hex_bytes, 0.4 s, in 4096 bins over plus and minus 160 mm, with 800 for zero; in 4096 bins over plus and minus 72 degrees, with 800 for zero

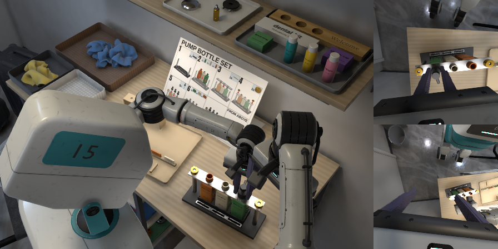R 172 757 432, 0 100 0, -54 0 84, 128. L 159 1067 671, 0 100 0, -86 0 52, 31. Base. Camera 1226, -1 74 67, 100 1 0

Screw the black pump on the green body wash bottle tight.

8008008008008008000008007FE7F880B800D36CE8800800800
